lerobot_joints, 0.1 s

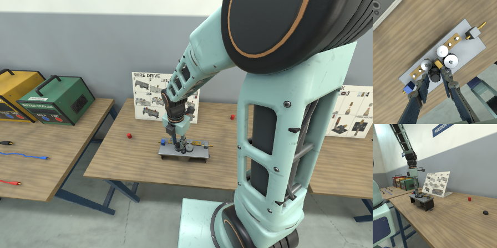R joints -28 17 8 125 -4 38 64, 345 217 134, 0 0 -100, -43 -90 0, 32. Torso joints 379. Base. Camera -3 143 692, 64 6 -76, 10 -100 0
{"j1.pos": -27.7, "j2.pos": 17.2, "j3.pos": 7.8, "j4.pos": 124.9, "j5.pos": -3.7, "j6.pos": 37.9, "j7.pos": 63.6, "grip.pos": 23, "t1.pos": 379.5, "forward.pos": 0.0, "left.pos": 0.0, "turn_left.pos": 0.0}

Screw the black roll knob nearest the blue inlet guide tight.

{"j1.pos": -25.0, "j2.pos": 17.3, "j3.pos": 10.7, "j4.pos": 124.8, "j5.pos": -5.1, "j6.pos": 38.0, "j7.pos": 49.8, "grip.pos": 15, "t1.pos": 379.5, "forward.pos": -0.1, "left.pos": 0.1, "turn_left.pos": 0.0}
